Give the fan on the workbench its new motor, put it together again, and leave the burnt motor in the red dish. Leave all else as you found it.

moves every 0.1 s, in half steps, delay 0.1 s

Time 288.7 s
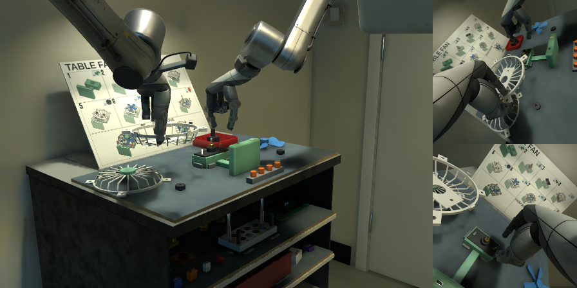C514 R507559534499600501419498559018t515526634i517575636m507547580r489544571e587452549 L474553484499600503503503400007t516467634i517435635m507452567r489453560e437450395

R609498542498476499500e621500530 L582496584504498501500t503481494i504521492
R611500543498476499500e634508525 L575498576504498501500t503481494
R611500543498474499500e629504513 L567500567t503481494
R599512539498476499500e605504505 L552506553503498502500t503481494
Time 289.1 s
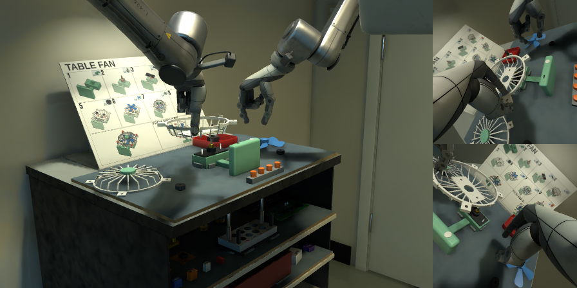C514 R529558543499600501410499544018t515526634i517575636m507547580r489544571e612450555 L491554501498600506504506400007t516467634i518435636m507452567r489453560e442454417

R576534529498480499500e576526500 L541520539t502480494
R548550517498486499500 L524536524504500501500
R521552506498492499500 L511544509
R504538498 L500536500
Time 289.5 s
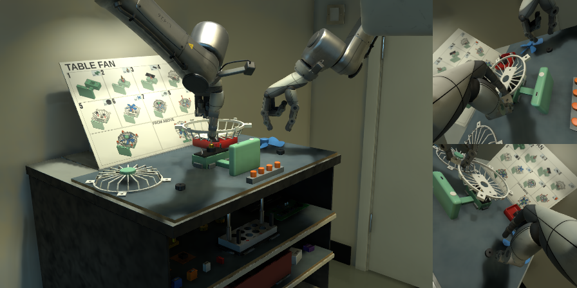C514 R544566549500600500405499532018t515526634i517575636m507547580r489544571e630454555 L499559509497600507505507400007t516467634i518435636m507452567r489453560e447461429

R498516496 L498516496
R500502497
hold
hold
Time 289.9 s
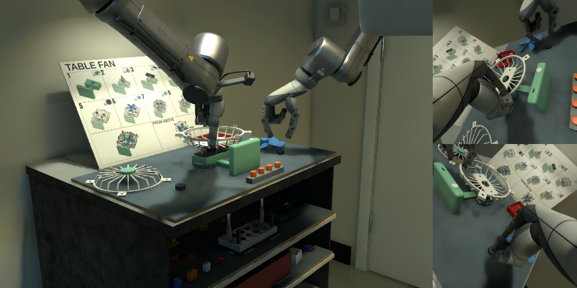C514 R544569549500600500405500531018t515526634i517575636m507547580r489544571e630459555 L499563509497600508504508400008t516467634i518435636m507452567r489453560e448466429

hold
hold
R498498496 L495498496
hold
hold
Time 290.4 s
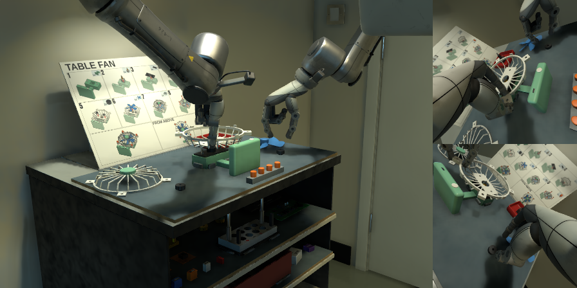C514 R543570549500600500405500531018t515526634i517575636m507547580r489544571e630459555 L498563509497600508504508400008t516467634i518435636m507452567r489453560e448466428

hold
L502500497500494500500
L504504495500490500500
L504506495502492501500
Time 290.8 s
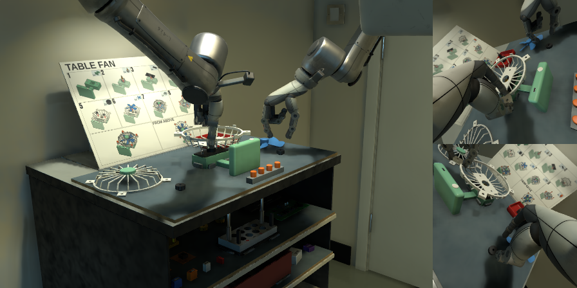C514 R543570548500600500405500531018t515526634i517575636m507547580r489544571e630459555 L498563509497600507506508400008t516467634i518435636m507452567r489453560e448466428

L502508497
L501508496
L500508497
L500508497
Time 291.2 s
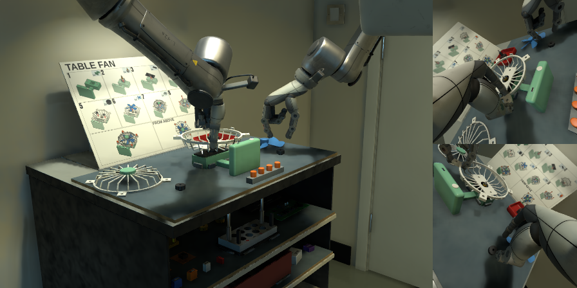C514 R543570549500600500405500531018t515526634i517575636m507547580r489544571e630459555 L499565509496600508510508401008t516467634i518435636m507452567r489453560e448469428

L501508498
L501508498
L500508497
L501508496
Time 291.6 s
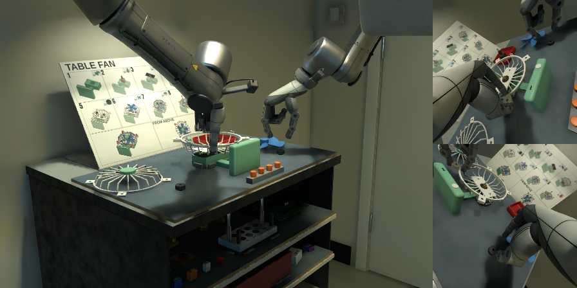C514 R543570549500600500405500531018t515526634i517575636m507547580r489544571e630459555 L499567509496600508510508401008t516467634i518435636m507452567r489453560e448471428

L501508496
L501504498
hold
hold
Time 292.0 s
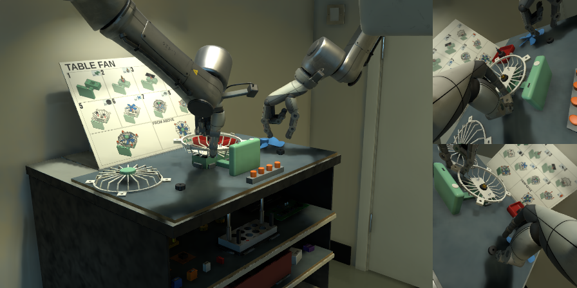C514 R543570549500600500405500531018t515526634i517575636m507547580r489544571e630459555 L499569509496600508510508401008t516467634i518435636m507452567r489453560e449472428

Lt505480494
Lt505480494
Lt505480494
Lt505480494
Lt505480494
Lt505480494
Lt505480494
Lt505480494
Lt506480494
R501512498 Lt503490498i501511497
R504536495 Lt500501500i500501500
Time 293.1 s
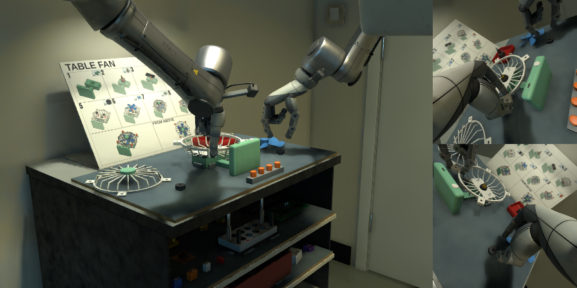C514 R543570549500600500405500531018t515526634i517575636m507547580r489544571e630459555 L499569509496600508510508401008t516467634i518435636m507452567r489453560e449472428

R505550494 Li500499500
R502544497
R501530498 L501488496t500500499i500499500
L501472496t500501500e498472506
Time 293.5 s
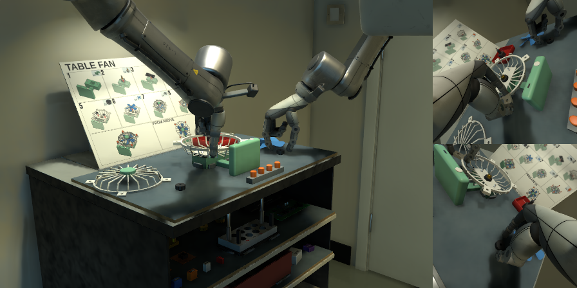C514 R544579548500600500405500531018t515526634i517575636m507547580r489544571e630468554 L499568509496600508510508401011t515469635i518432636m507452567r489453560e449472428

L497460490498496499500t499504500i500496499m500500501
R501498496 L490454480497492498500t499506500i499493499m500501506r500502505
L475460460497486498500t499504500m500502508
L459474438495482496500m499502508r500501506e474472449
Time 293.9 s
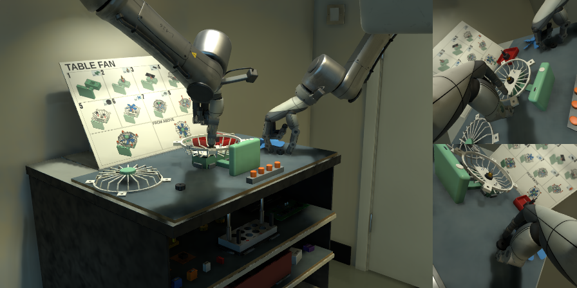C514 R544580548500600500405500531018t515526634i517575636m507547580r489544571e631470554 L497560506497600507514507401017t515473634i517427635m507453571r489454563e447466427

Ri499499500 L448488420495478496500m499500506r500501506e470476434
L441496409494478498500m500499505r500501505e472482425
L446512416492478497500m500500502r500501504e478496430
L459534433492480497500m500500502e488516447
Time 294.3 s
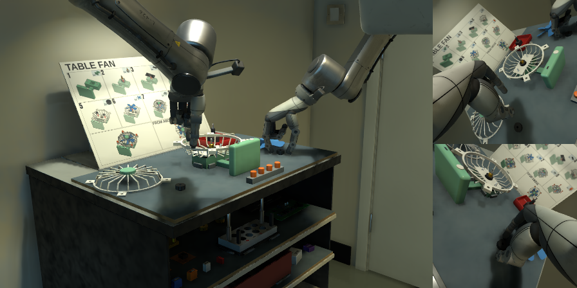C514 R544580548500600500405500531018t515526634i516575636m507547580r489544571e631470554 L486558489498600503529503404019t514474634i517424635m507453579r489456570e441461413

L476548459496486499500e496532472
L491552483498492499500i499501500e504538495
L498538496
L501518498
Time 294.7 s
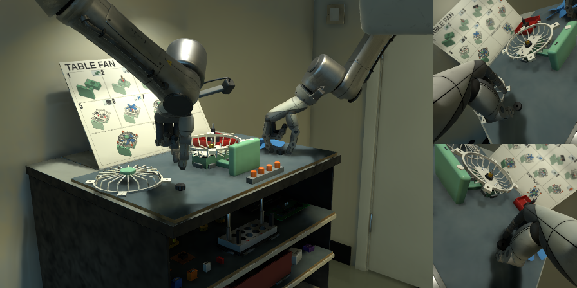C514 R544580548500600500405500531018t515526634i516575636m507547580r489544571e631470554 L481568482501600500538500407019t514474634i516425635m507454580r489456571e440466406

hold
hold
R501498498
hold
hold
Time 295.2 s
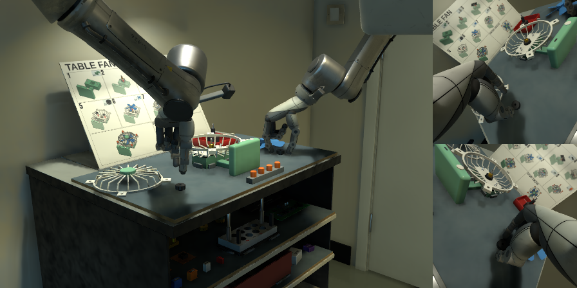C514 R544580548500600500405500531018t515526634i516575636m507547580r489544571e631470554 L481569482500600500538500407019t514474634i516425635m507454580r489456571e440468406

R503498500
hold
R501498498
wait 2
Rt500503500i500496500
R500498497t501505500i501494500
